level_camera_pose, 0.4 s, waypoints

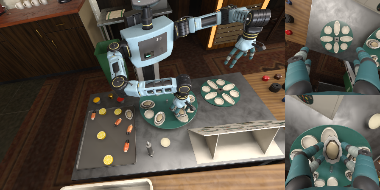R 111 702 441, -1 100 1, -85 -1 -53, 38, tips 19 -27 130, 19 27 131, -19 27 131, -19 -27 131. L 452 552 641, 0 100 0, -92 0 -39, 112, tips 19 66 131, 19 -66 131, -19 -66 131, -19 66 131. Base. Camera 824, -12 77 63, 99 15 0
R528675360499600501415499447038t500500500i500500500m500500500r500500500 L613638410500600500408500461112t500500500i500500500m500500500r500500500 B500500500

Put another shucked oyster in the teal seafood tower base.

R531686360500600500417500445023t500509498i500483495m500484495r500516495
